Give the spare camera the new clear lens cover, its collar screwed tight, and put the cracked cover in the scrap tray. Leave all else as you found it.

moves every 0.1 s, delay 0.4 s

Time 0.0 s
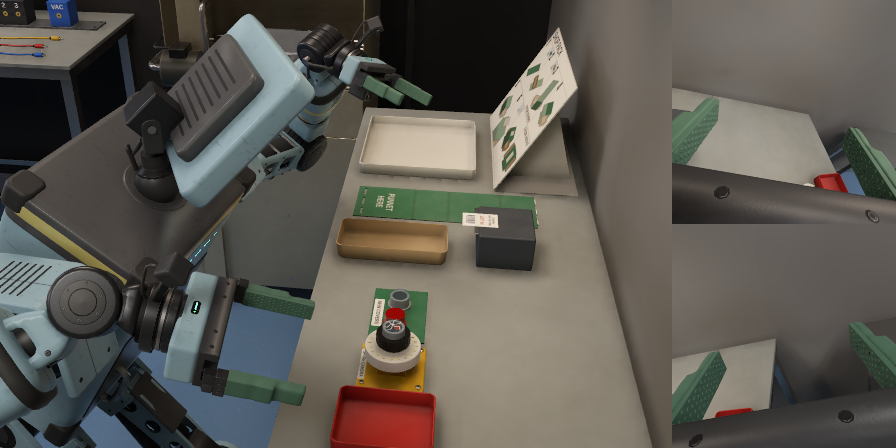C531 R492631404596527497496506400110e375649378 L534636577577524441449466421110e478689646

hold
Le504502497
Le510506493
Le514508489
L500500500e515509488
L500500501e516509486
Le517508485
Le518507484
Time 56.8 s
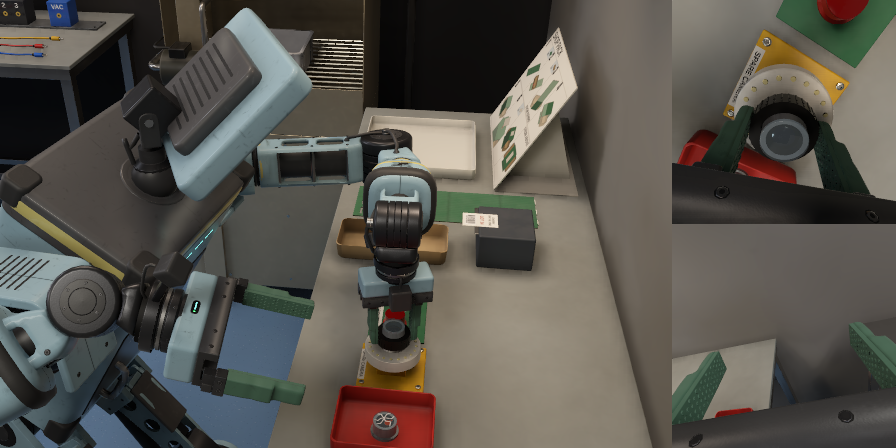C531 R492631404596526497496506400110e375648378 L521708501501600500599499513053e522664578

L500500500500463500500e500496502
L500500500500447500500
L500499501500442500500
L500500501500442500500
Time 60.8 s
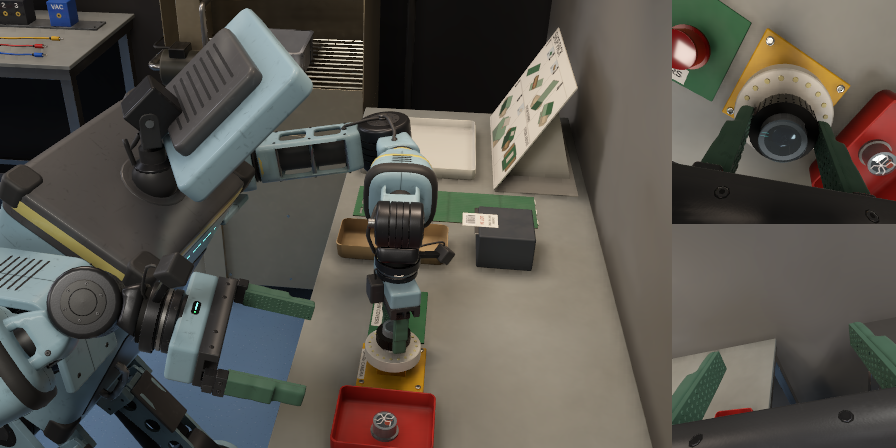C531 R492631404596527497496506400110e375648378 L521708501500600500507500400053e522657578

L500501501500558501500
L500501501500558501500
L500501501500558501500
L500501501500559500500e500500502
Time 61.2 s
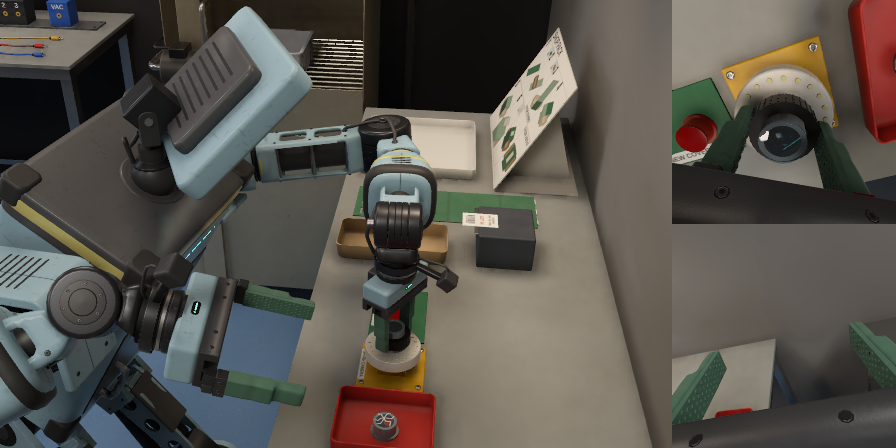C531 R492631404596527497496506400110e375648378 L521708500501600500419501441053e522659578

L500501501500558500500
L500501501500559501500
L501501501500558501500
L501501501500559500500
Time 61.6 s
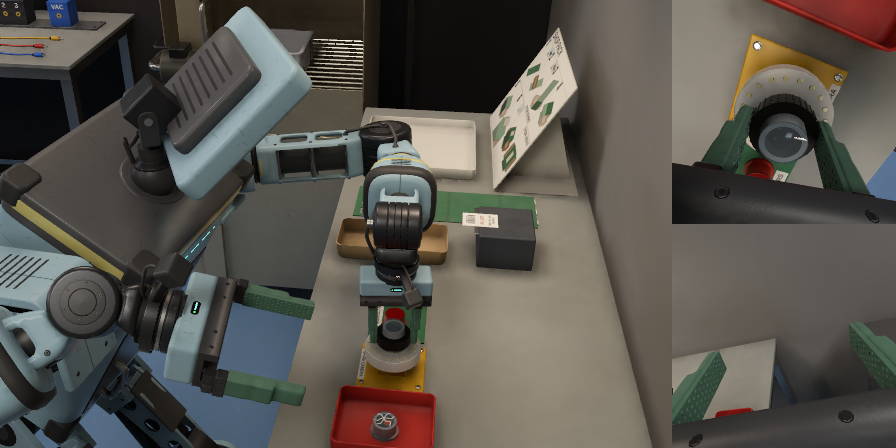C531 R492631404596526497496506400110e375648378 L521708500501600500401501514053e522660578

L501501501500559500500
L501501501500558500500e500500501
L501501500500558500500
L501501500500558500500
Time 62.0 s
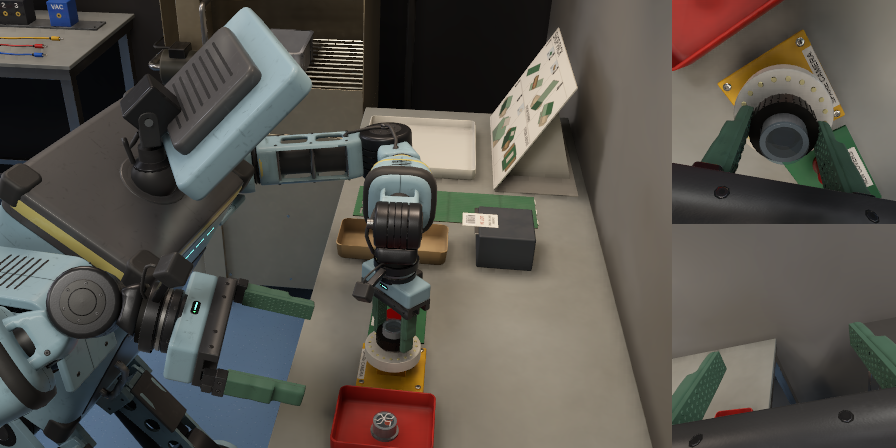C531 R492631404596526497496506400110e375648378 L521708500500600500449500586053e522661578

L501501500499558500500
L501501500499558500500
L501501500499558500500
L501501499499545500500
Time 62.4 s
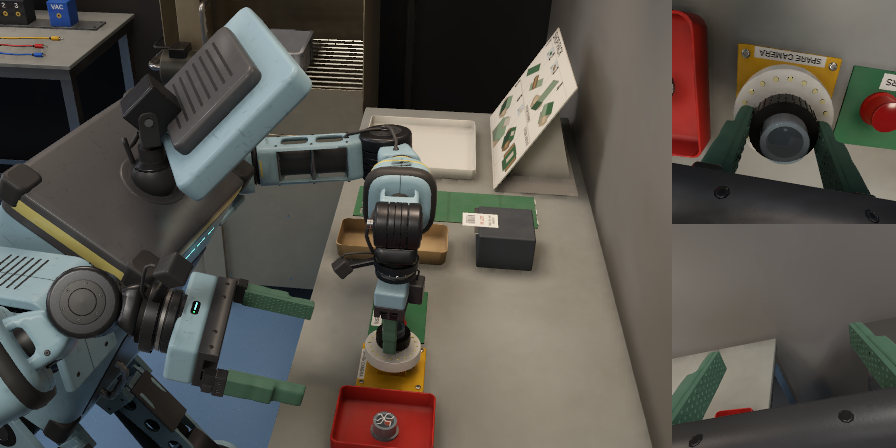C531 R492631404596526497496506400110e375648378 L521708501500600500535500594053e522662578

L500501499500521500500
L500501499500506500500
hold
hold
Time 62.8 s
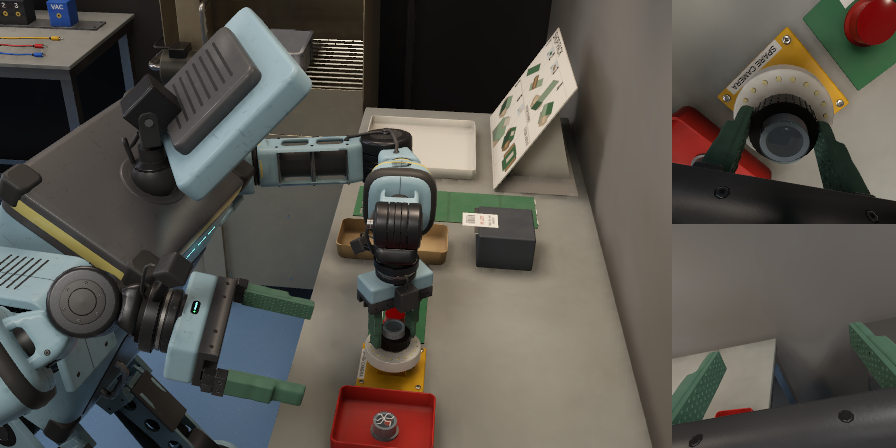C531 R492631404596526497496506400110e375648378 L521708501501600500595499532053e522664578

L500501499500499501510
hold
L500501500500500500500
L500500500
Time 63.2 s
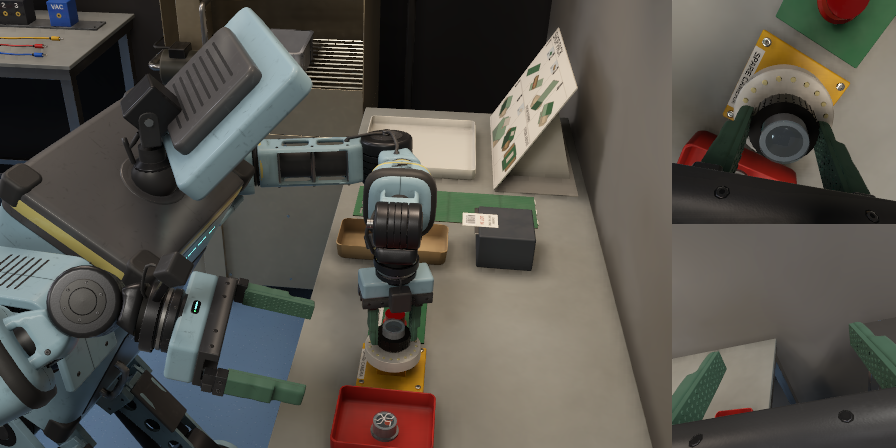C531 R492631404596526497496506400110e375648378 L521708501501600500599499513053e522664578

L500499500500487500500e500495501
L500499500500463500500
L500499500500447500500
L500500500500443500500
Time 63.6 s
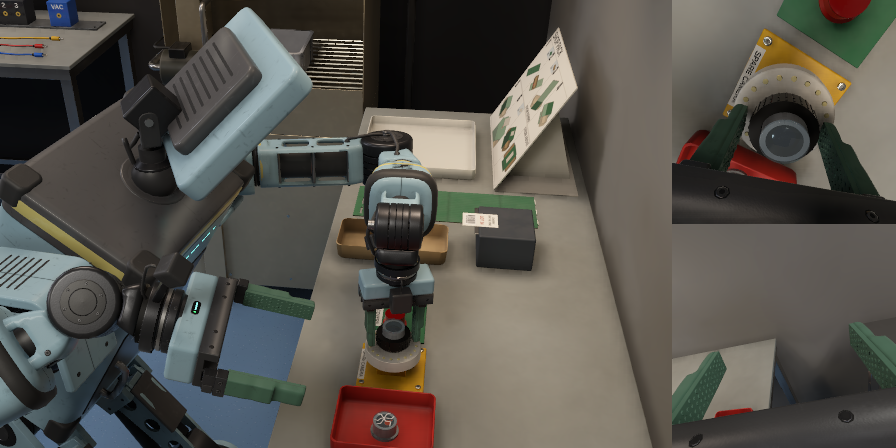C531 R492631404596527497496506400110e375648378 L521708501500600500599500513063e522665578

L500500500500443500500
L500500500500443500500e500497501
L500500500500442500500
L500500500500442501500
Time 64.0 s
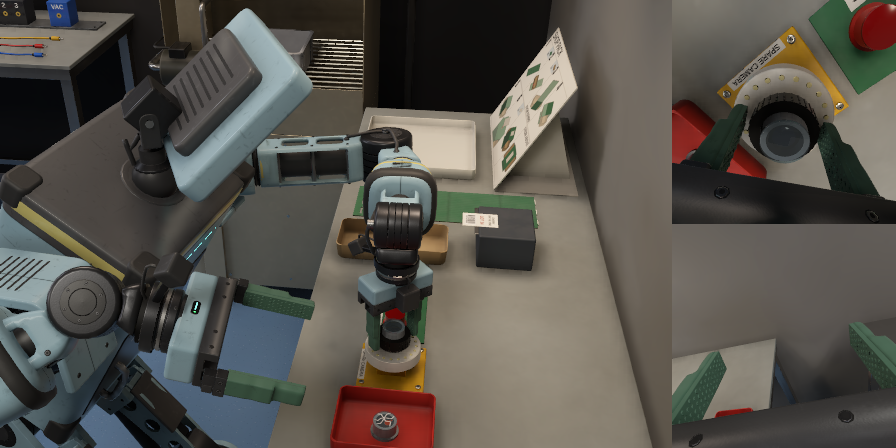C531 R492631404596526497496506400110e375648378 L521708501500600500582500557063e522663578

L500499500500443500500
L500500500500443500500e499493502
L500500500500456500460
L501500500500479500460
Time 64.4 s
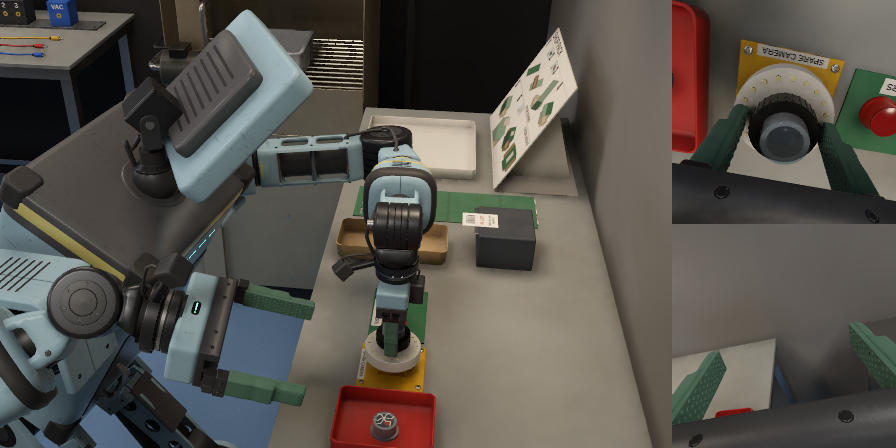C531 R492631404596527497496506400110e375649378 L521708501501600500508500600063e522662578

L500501500500495500460
L500501500500500500490
L500501500500511500490
L500501500500531500490
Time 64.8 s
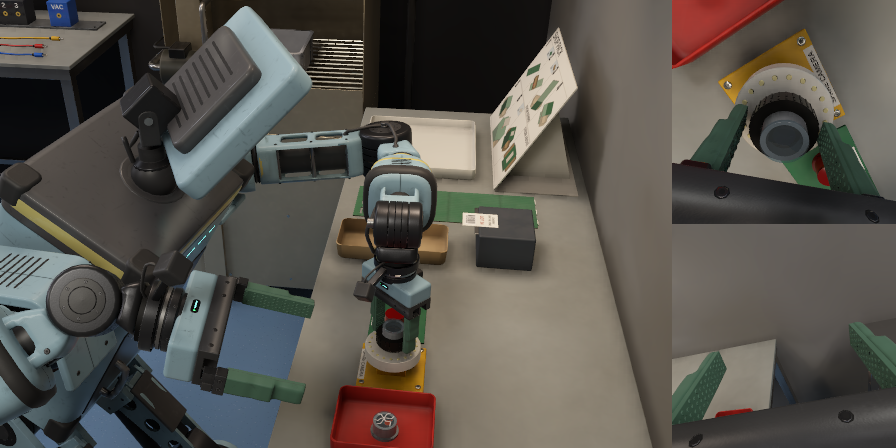C531 R492631404596526497496506400110e375648378 L521708501500600500434501575057e522660578

L500501500500545500500
L500501500500549500500
L500501500500549500500
L500502500500548500500
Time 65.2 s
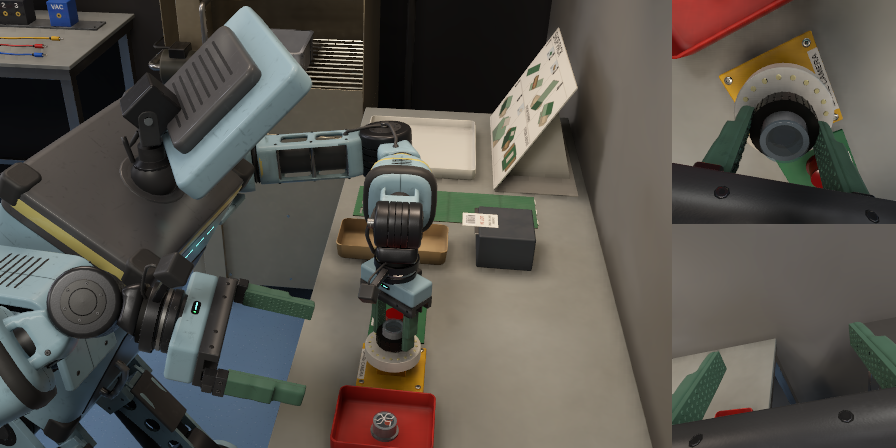C531 R492631404596526497496506400110e375648378 L521708501500600500435500576053e522661578

L500502500500548500500
L500502500500549500500
L500502500500545500500
L500502500500538500500e500498501
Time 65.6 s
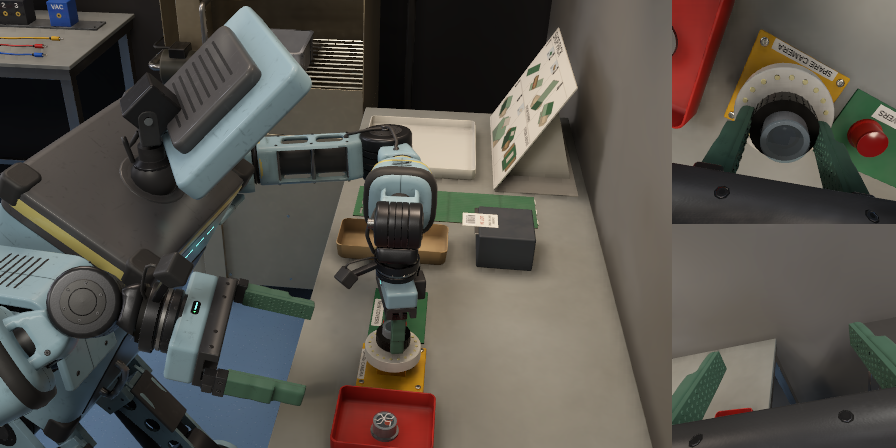C531 R492631404596526497496506400110e375648378 L521708501500600500500500600052e522662578

L500502500500531500500
L500502501500527500490
L500501501500520500490
L500501501500510500490
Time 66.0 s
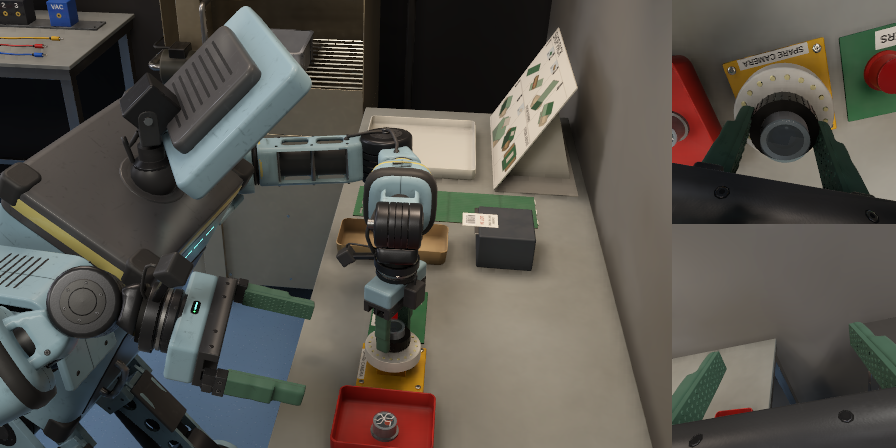C531 R492631404596526497496506400110e375648378 L521708500500600500566500575052e522664578

hold
hold
hold
hold
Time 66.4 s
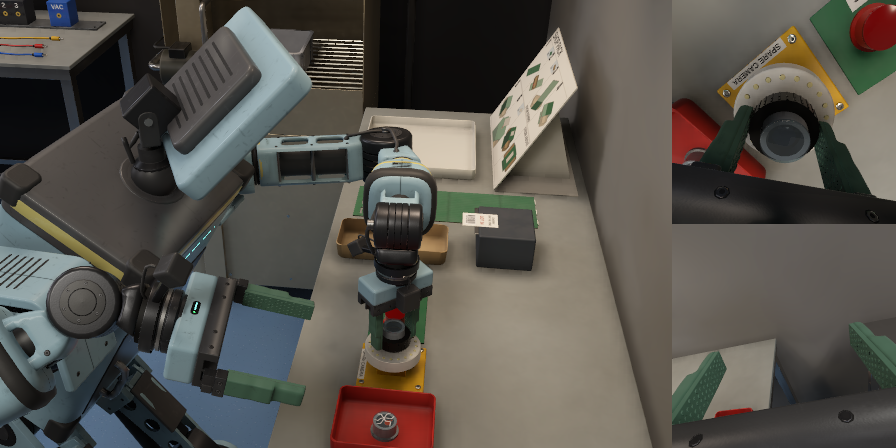C531 R492631404596526497496506400110e375648378 L521708501501600500588499547055e522663578

L500501500500502500518
hold
L500500500
hold
L500490500499499500518
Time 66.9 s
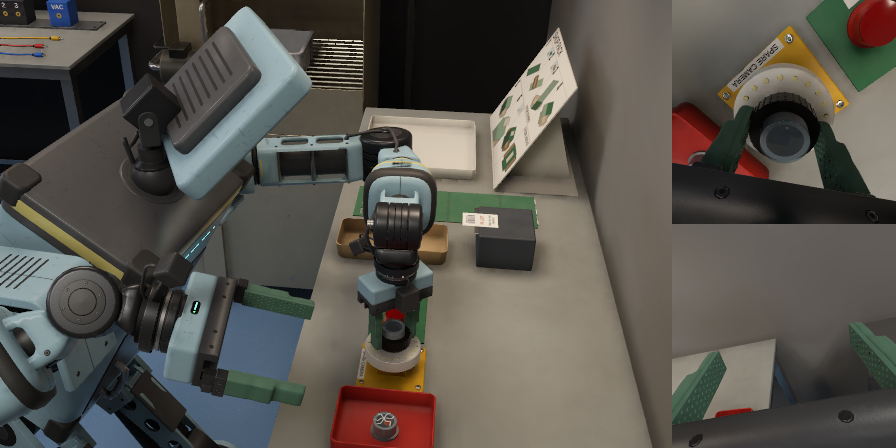C531 R492631404596526497496506400110e375648378 L521708500501600500589499545054e522663578

L500472499498498499500
L498459501495496496500
L494456505491494492500
L487459511490492490500
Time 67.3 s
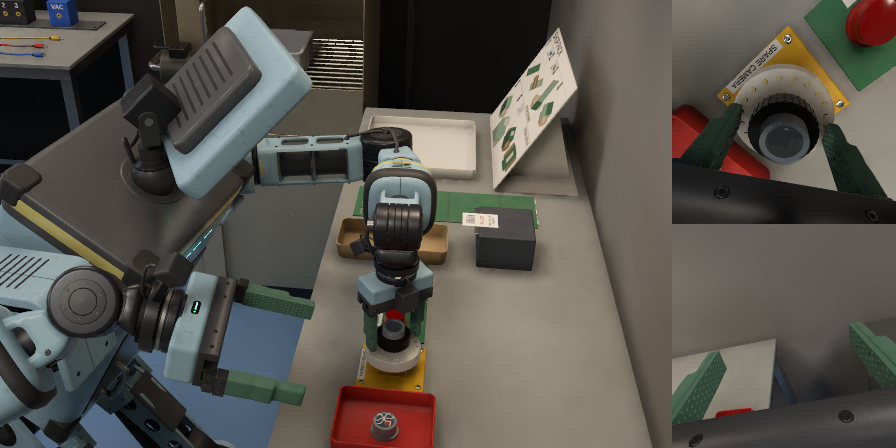C531 R492631404596526497496506400110e375648378 L521709501501600500590499544072e522663578

L480464517489491490500
L478471519490492491500
L481477517492493492500
L487485512495496495500
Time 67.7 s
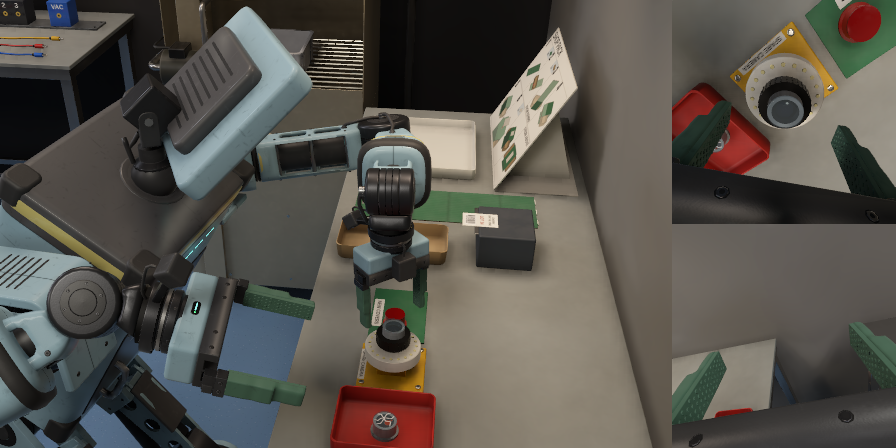C531 R492631404596526497496506400110e375648378 L520693501507599492587497549090e521656582

L494494505498498498500
hold
hold
hold
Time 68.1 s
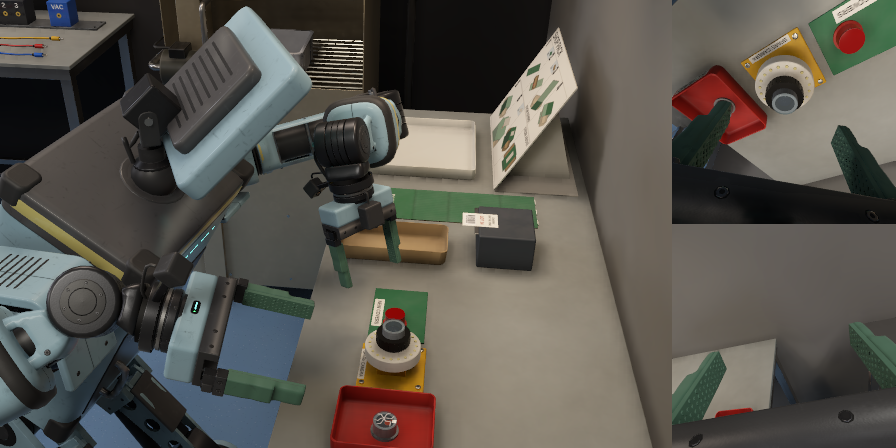C531 R492631404596526497496506400110e375648378 L511680509523595479579494560090e519650593

hold
hold
hold
hold
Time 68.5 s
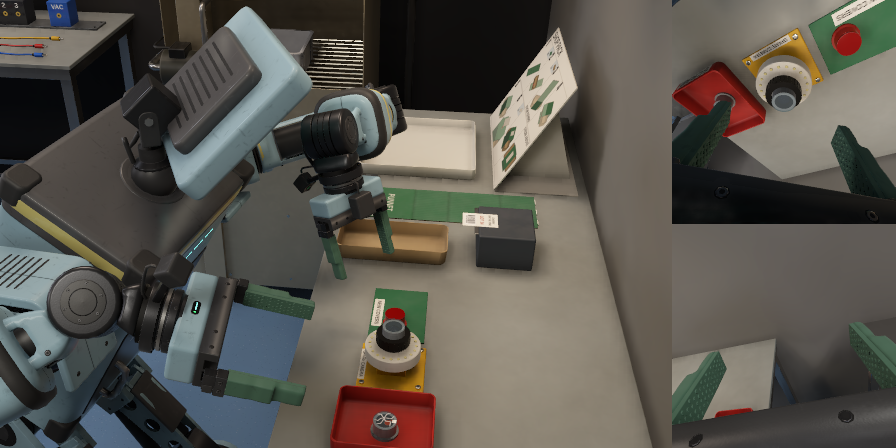C531 R492631404596527497496506400110e375648378 L510678511526594478578493562090e518649594

hold
hold
hold
hold
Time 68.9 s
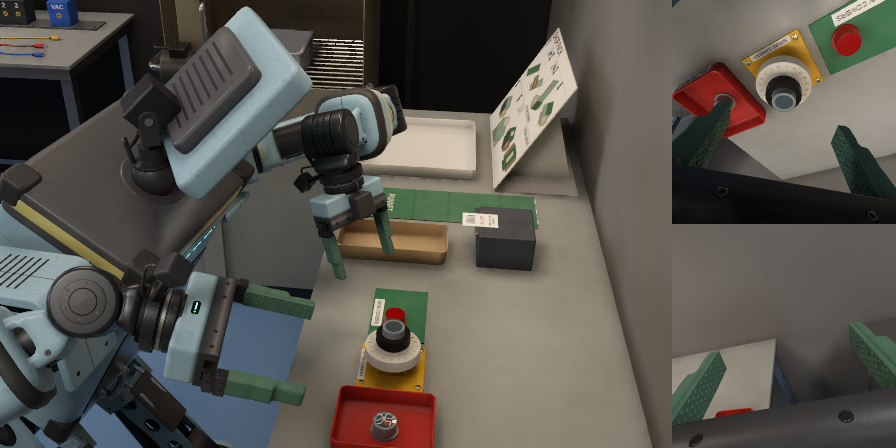C531 R492631404596526497496506400110e375648378 L510678511526594478578493562090e518649594

hold
hold
hold
hold
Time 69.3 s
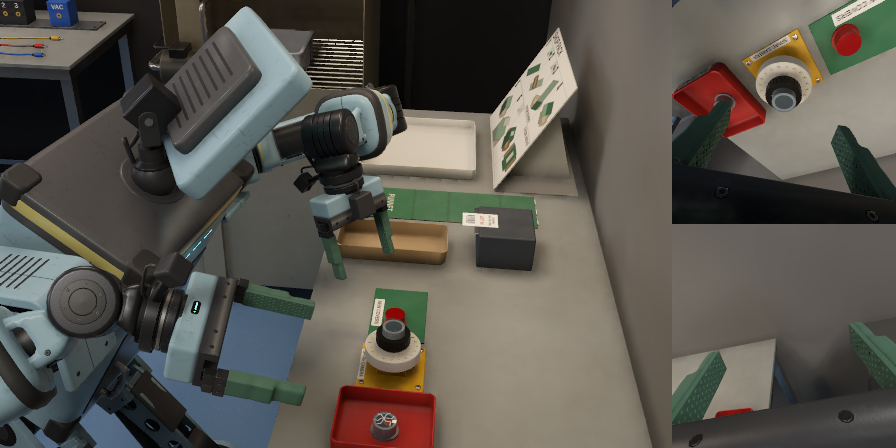C531 R492631404596526497496506400110e375648378 L510678511525594478578493562090e518649594

done
